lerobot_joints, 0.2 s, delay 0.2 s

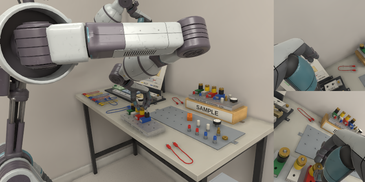R joints 105 29 -117 127 -143 87 -59, 554 -9 948, 6 0 -100, 98 -21 6, 16, tips 21 39 152, 33 76 154, 9 75 154. L joints 91 35 -45 102 52 -105 45, 752 159 1325, 0 0 -100, -100 0 0, 119, tips 22 14 152, 30 -130 154, 6 -130 154. Torso joints 533. Camera -125 -869 1372, 58 76 -29, 78 -62 -7
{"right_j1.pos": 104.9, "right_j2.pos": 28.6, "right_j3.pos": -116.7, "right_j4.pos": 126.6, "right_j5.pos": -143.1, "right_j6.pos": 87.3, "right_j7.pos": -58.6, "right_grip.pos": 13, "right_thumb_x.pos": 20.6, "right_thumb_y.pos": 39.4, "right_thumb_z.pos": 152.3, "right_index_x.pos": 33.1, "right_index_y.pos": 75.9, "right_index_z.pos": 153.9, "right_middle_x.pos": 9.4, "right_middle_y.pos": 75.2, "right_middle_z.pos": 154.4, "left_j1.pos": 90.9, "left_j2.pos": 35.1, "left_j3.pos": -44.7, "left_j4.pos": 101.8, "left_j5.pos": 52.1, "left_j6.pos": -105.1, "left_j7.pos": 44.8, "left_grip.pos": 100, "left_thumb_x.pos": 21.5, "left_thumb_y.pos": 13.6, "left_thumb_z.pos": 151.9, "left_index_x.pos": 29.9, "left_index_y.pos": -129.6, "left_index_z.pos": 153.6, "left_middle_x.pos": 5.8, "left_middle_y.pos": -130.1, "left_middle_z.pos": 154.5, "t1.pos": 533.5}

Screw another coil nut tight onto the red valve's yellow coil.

{"right_j1.pos": 105.1, "right_j2.pos": 14.9, "right_j3.pos": -114.7, "right_j4.pos": 111.5, "right_j5.pos": -110.4, "right_j6.pos": 106.4, "right_j7.pos": -17.2, "right_grip.pos": 0, "right_thumb_x.pos": 22.6, "right_thumb_y.pos": 47.1, "right_thumb_z.pos": 150.3, "right_index_x.pos": 32.6, "right_index_y.pos": 73.3, "right_index_z.pos": 153.3, "right_middle_x.pos": 8.4, "right_middle_y.pos": 70.2, "right_middle_z.pos": 152.4, "left_j1.pos": 90.6, "left_j2.pos": 35.1, "left_j3.pos": -44.7, "left_j4.pos": 101.8, "left_j5.pos": 52.1, "left_j6.pos": -104.9, "left_j7.pos": 44.8, "left_grip.pos": 100, "left_thumb_x.pos": 21.5, "left_thumb_y.pos": 13.6, "left_thumb_z.pos": 151.9, "left_index_x.pos": 29.9, "left_index_y.pos": -129.6, "left_index_z.pos": 153.6, "left_middle_x.pos": 5.8, "left_middle_y.pos": -130.1, "left_middle_z.pos": 154.5, "t1.pos": 534.7}
